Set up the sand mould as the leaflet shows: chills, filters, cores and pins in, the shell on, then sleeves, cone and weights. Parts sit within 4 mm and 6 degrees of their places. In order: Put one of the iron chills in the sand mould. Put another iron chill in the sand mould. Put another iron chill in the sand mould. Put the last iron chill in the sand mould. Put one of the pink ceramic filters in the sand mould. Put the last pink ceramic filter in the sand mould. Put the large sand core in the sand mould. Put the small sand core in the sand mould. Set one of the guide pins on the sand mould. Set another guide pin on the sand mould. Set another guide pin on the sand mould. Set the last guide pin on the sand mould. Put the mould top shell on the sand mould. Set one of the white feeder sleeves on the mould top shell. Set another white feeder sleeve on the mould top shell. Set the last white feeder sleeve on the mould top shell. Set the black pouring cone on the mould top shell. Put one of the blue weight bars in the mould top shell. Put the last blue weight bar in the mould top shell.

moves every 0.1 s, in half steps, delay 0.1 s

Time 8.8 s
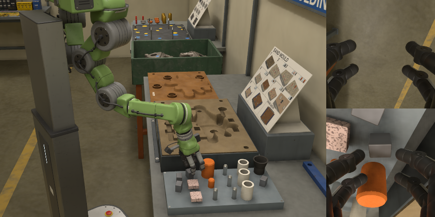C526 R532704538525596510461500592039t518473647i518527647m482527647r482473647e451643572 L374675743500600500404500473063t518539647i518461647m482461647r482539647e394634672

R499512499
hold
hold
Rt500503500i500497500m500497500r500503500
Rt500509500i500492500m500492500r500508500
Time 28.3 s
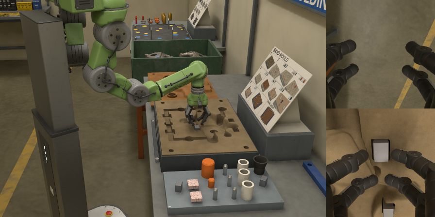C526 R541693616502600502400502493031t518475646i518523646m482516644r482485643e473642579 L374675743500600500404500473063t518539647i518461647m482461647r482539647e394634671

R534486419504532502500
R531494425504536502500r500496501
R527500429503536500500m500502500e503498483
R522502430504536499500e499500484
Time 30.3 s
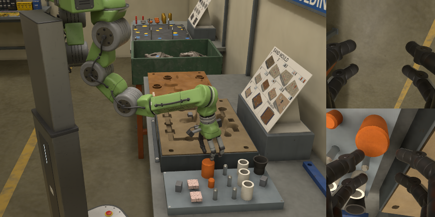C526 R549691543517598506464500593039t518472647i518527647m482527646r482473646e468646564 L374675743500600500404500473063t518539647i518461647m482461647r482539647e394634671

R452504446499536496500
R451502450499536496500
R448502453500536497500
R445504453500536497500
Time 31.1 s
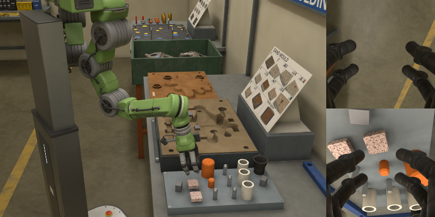C526 R528693522525597496516500599039t518472647i518527647m482527646r482473646e453649570 L374675743500600500404500473063t518539647i518461647m482461647r482539647e394634671

R468532472
R486534488
R497524497
hold
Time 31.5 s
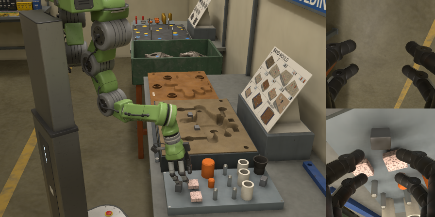C526 R520699516526596494523500597039t518472647i518527647m482527646r482473646e451651573 L374675743500600500404500473063t518539647i518461647m482461647r482539647e394634671

hold
hold
R501512499
R503524500501500499500
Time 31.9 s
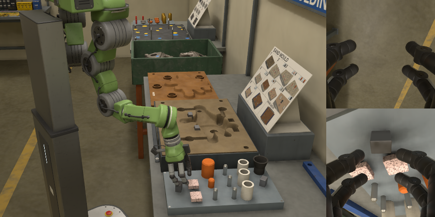C526 R520701516525596493523501597039t518472647i518527647m482527646r482473646e451651573 L374675743500600500404500473063t518539647i518461647m482461647r482539646e394634671

R503528500
R501522499
R500514500
hold
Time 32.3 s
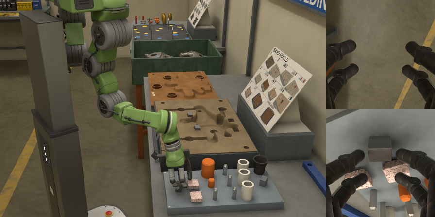C526 R521706516526596494523500597039t518472647i518527647m482527646r482473646e450652574 L374675743500600500404500473063t518539647i518461647m482461647r482539646e394634671

hold
hold
Rt500506500i500494500m500495500r500505500
Rt500511500i500489500m500489500r500511500
Rt500505499i500492498m500493499r500507499
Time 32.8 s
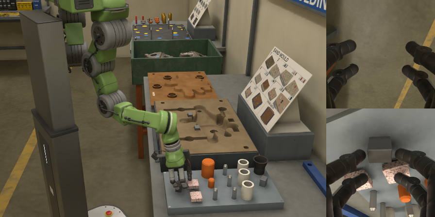C526 R521706516526596494523500597033t518476647i518525647m482525647r482475646e450652574 L374675743500600500404500473063t518539647i518461647m482461647r482539646e394634671

Rt500515494i500477491m500477491r500523491
Rt500527486i500461478m500463479r500536479
Rt500535479i500453468m500459471r500541471
Rt500534480i500454469m500471479r500529480
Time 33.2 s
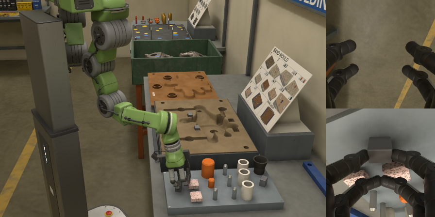C526 R521706516526596494523500597023t519481645i518520646m482505640r482495639e450652574 L374675743500600500404500473063t518539647i518461647m482461647r482539647e394634671

Rt500536480i500452467m500469479r500530479
hold
Rt500535481i500451467r500530479
hold
R499482499
R500450497
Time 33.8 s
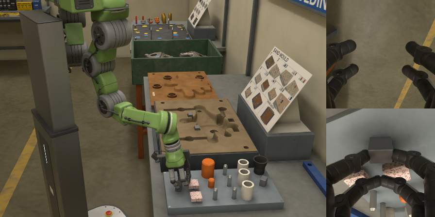C526 R521706516526596494523500597023t519481645i518520646m482504640r482495640e450652574 L374675743500600500404500473063t518539647i518461647m482461647r482539646e394634671

R508424503
R524414514500498500500
R547428530e521478478 Le500502500
R575454545500496500500e529484473
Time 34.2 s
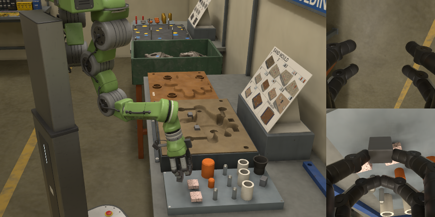C526 R523693517526596494523500597023t519481645i518520646m482504640r482495640e452650572 L374675743500600500404500473063t518539647i518461647m482461647r482539647e394634671

R591480557501494501500
R598492562500492500500
R595496564501492499500
R591496568501490499500
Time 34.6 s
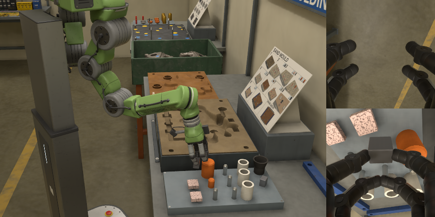C526 R540687528526597494519501598023t519481645i518520646m482504640r482495640e459648567 L374675743500600500404500473063t518539647i518461647m482461647r482539647e394634672

R582496577501490499500
R570494587501492499500
R556494598501492499500
R544494603501492499500
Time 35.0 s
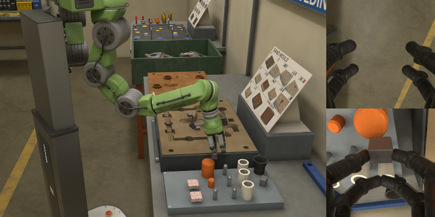C526 R558686544526597496514500599023t519481645i518520646m482504640r482495640e470648565 L374675743500600500404500473063t518539647i518461647m482461647r482539647e394634672

R539496606501490499500
R534496607501490499500
R533496609501492499500
R533496609501492499500
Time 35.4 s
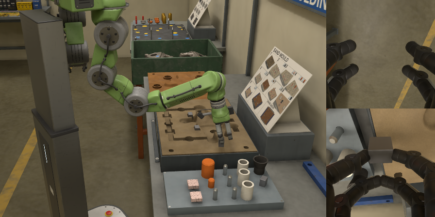C526 R567686567526597497507501600023t519481645i518520646m482504640r482495640e477647569 L374675743500600500404500473063t518539647i518461647m482461647r482539647e394634672

R533496609501490499500
R534494607501490499500
R533494609501492499500
R533494609501492499500
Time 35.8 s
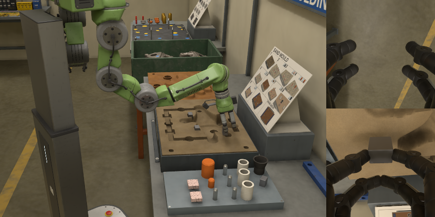C526 R574685590526596499501501600023t519481645i518520646m482504640r482495640e485645575 L374675743500600500404500473063t518539647i518461647m482461647r482539646e394634671

R532494607501492499500
R534494607503490500500
R533496606503492500500
R532496604501492499500
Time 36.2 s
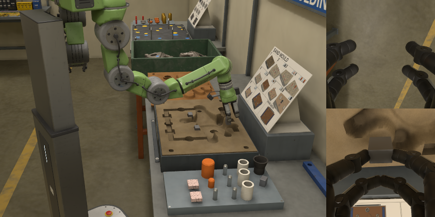C526 R582685613526597500496501600023t519481645i518520646m482504640r482495640e495641585 L374675743500600500404500473063t518539647i518461647m482461647r482539647e394634671

R529504593
R523512574
R514524547
R505530520
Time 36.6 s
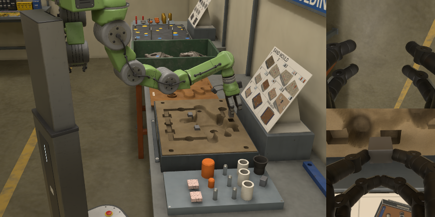C526 R588686633526597501492501600023t519481645i518520646m482504640r482495640e504635595 L374675743500600500404500473063t518539647i518461647m482461647r482539647e394634671

R501526501
R499514496
hold
R499498496501498499500
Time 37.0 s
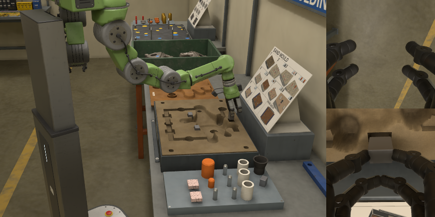C526 R589692635526596501492501600023t519481645i518520646m482504640r482495640e505635597 L374675743500600500404500473063t518539647i518461647m482461647r482539646e394634671

hold
hold
R497500497
R497504494503500497500
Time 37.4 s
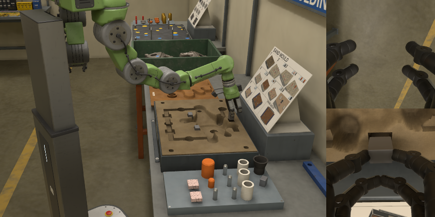C526 R589692635527596502491500600023t519481645i518520646m482504640r482495640e504635596 L374675743500600500404500473063t518539647i518461647m482461647r482539646e394634671

R497506494
R499508496503500497500
R499508499
R499510499
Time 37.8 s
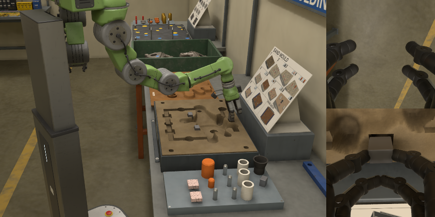C526 R589694635529596504491499600023t519481645i518520646m482504640r482495640e503637595 L374675743500600500404500473063t518539647i518461647m482461647r482539647e394634671

R499510499
R499510499
R499510499
R499506499
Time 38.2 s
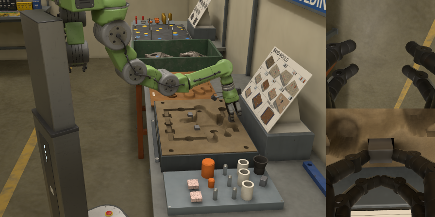C526 R589696635529596504491499600023t519481645i518520646m482504640r482495640e503638595 L374675743500600500404500473063t518539647i518461647m482461647r482539647e394634671

R497502497
hold
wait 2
R499500499t500519493i500471488m500483491r500517491
R499502499t500499500i500499500m500499500r500501500
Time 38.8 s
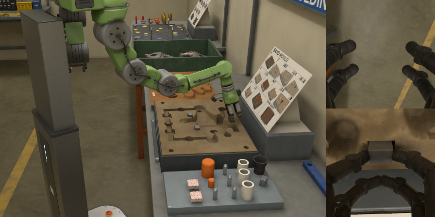C526 R589697635529596504491499600023t519481645i518520646m482504640r482495640e503638595 L374675743500600500404500473063t518539647i518461647m482461647r482539647e394634671

R499502499i500501500m500501500r500499500
Rt500499499
Rt500499499i500501499m500501499r500499499
Rt500498500i500502500m500502500r500498500
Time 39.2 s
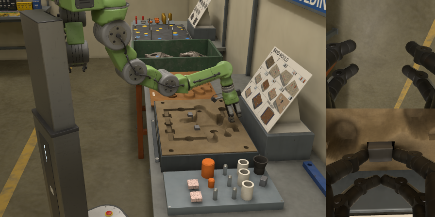C526 R589698635529596504491499600028t519478645i518522646m482507641r482493641e503638595 L374675743500600500404500473063t518539647i518461647m482461647r482539647e394634671

R499494496t500497500i500503500m500505501r500495501
R497470491t500492501i500508501m500516504r500484504
R495446480499502501500t500486501i500513501m500524505r500477505
R488448449498506504500t500487501i500512500m500523504r500477504
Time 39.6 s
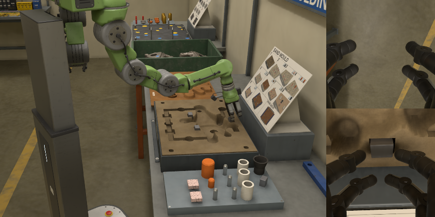C526 R588694634529596504491499600040t519472646i518528647m482517644r482483643e503638595 L374675743500600500404500473063t518539647i518461647m482461647r482539646e394634671

R479464416500512508500t500493501m500516502r500484502
R475484394500516511500t500498500m500509500
R477494390500520511500r500496500
R477500390500522511500m500502500
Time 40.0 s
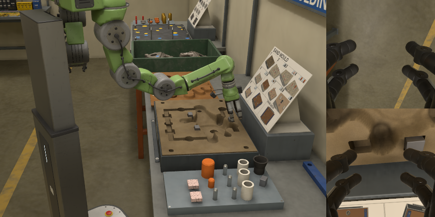C526 R584687617524597501500498600059t519463647i518537646m482536646r482464646e499639588 L374675743500600500404500473063t518539647i518461647m482461647r482539646e394634671

R476500392498520513500t500499500
R474500390498520513500r500499500
R474500390500520511500
R474500390501520513500
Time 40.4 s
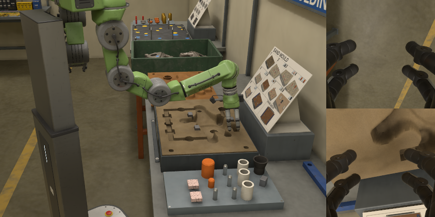C526 R579687595516599499515499599060t519462647i518538646m482538647r482462646e496641579 L374675743500600500404500473063t518539647i518461647m482461647r482539647e394634671

R474500390501520513500
R474500390501522513500
R474500390501522513500
R476500392501520513500
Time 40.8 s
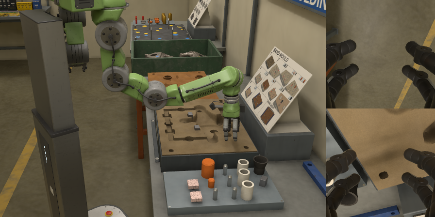C526 R574687572508600499530499596060t519462647i518538646m482538647r482462646e494642571 L374675743500600500404500473063t518539647i518461647m482461647r482539646e394634671

R477502396502518511500
R478502409503514509500
R480502423500512506500
R485506443
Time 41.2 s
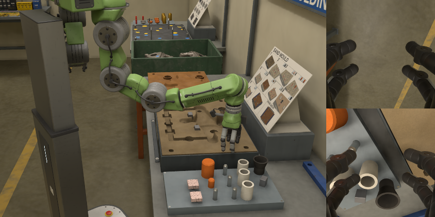C526 R569688552501600500541499591060t519462647i518538646m482538647r482462646e494640564 L374675743500600500404500473063t518539647i518461647m482461647r482539647e394634672

R490508460499502501500
R494504479
hold
hold
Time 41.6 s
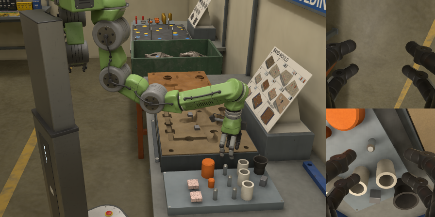C526 R567689545500600500543500591060t519462647i518538646m482538647r482462646e493641561 L374675743500600500404500473063t518539647i518461647m482461647r482539646e394634672

hold
B502496500
B509486500
B518473500
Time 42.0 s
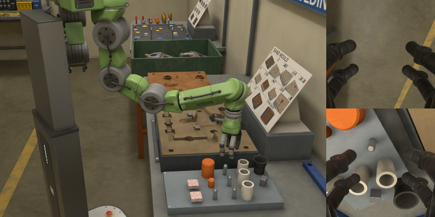C526 R568688544501600499543500591060t519462647i518538646m482538647r482462646e495641560 L375675742500600500404500473063t518539647i518461647m482461647r482539647e396634670

R509508495501500501500 B525462500
B527458500
B525461500
B518472499
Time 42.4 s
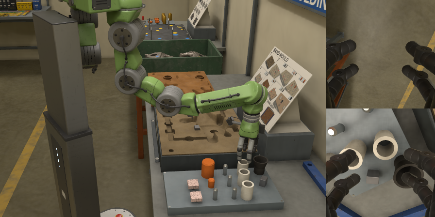C526 R586689537500600500543500591060t519462647i518538646m482538647r482462646e509640554 L393675735500600501404500473063t518539647i518461647m482461647r482539647e410634664

B508486500
hold
hold
L490504504499500499500
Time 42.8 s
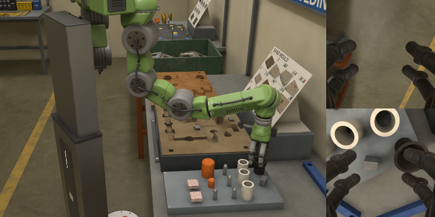C526 R591689534500600500543500591060t519462647i518538646m482538647r482462646e516641550 L398675732500600500404500473063t518539647i518461647m482461647r482539646e418634661

R506504497
hold
hold
hold
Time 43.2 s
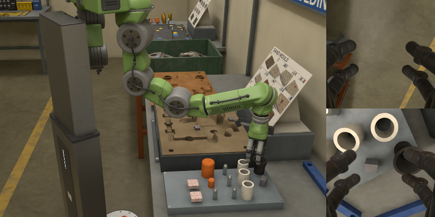C526 R591689535500600500542500591060t519462647i518538646m482538647r482462646e517640551 L398675733500600500404500473063t518539647i518461647m482461647r482539647e417634661

hold
hold
hold
R496496501
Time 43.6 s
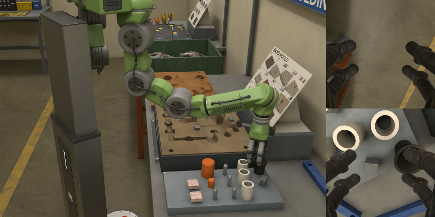C526 R591689535500600500543500591060t519462647i518538646m482538647r482462646e517641550 L398675732500600500404500473063t518539647i518461647m482461647r482539646e418634661

R496498501
hold
hold
R496498498
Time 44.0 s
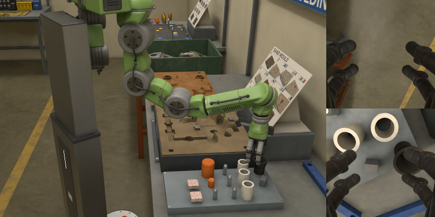C526 R590689535500600500542500591060t519462647i518538646m482538647r482462646e516641551 L398675732500600500404500473063t518539647i518461647m482461647r482539647e418634661

hold
R499498499t500503500i500497500m500497500r500503500
R512500486500504500500t500508500i500492500m500492500r500508500
R527504470501508499500t500504500i500494500m500494500r500506500
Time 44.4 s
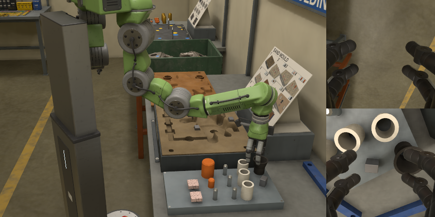C526 R590689535500600500543500590057t519463647i518536646m482536647r482463646e516641551 L398675732500600500404500473063t518539647i518461647m482461647r482539647e418634661

R541514453501512499500t500516496i500477494m500476494r500523494
R549528447500516500500t500503500i500497500m500497500r500503500
R540538455500516500500t500507499i500492499m500492499r500508499
R527546470500512497500t500497502i500506503m500507503r500494503
